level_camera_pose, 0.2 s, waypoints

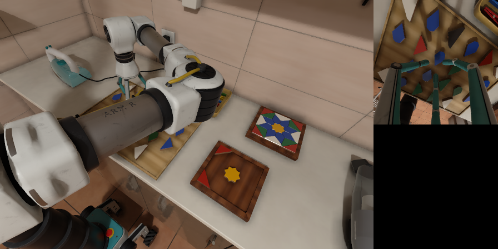R -193 530 556, 0 100 -1, 86 0 -51, 42, tips 0 -27 200, 24 14 200, -24 14 200. Base. Camera 598, 4 76 64, 100 -5 0
R452632389500600499586500449042t500500500i500500500m500500500 B500500500

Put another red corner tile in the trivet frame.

R441638401500600500588500453043
